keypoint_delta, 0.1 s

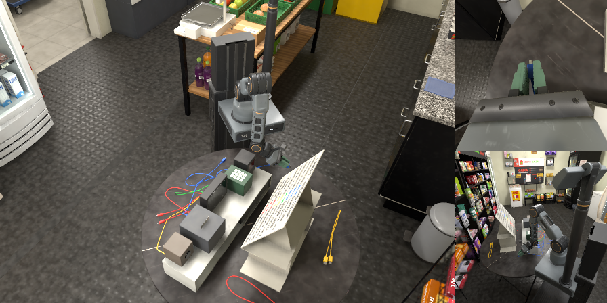R 314 1422 1304, 80 56 -19, -25 2 -97, 12. Base. Camera 1535, 1 72 70, 100 -1 0

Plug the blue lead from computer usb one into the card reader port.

R495465491492509513502510534 B500500500
